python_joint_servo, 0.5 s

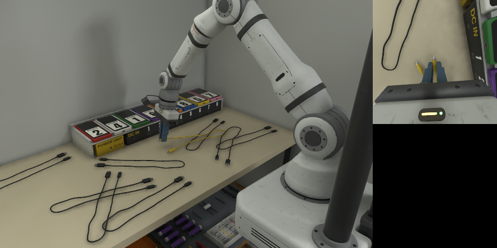R joints -6 41 101 16 37 -87, 614 92 43, 3 17 -99, 98 -18 0, 9. Torso joints 544. Base. Camera -250 708 600, 69 -58 -43, -65 -76 0
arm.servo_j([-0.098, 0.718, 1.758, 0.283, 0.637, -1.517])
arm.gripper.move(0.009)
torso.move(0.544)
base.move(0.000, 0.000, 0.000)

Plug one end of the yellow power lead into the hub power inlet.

arm.servo_j([-0.142, 0.718, 1.758, 0.251, 0.572, -1.091])
arm.gripper.move(0.000)
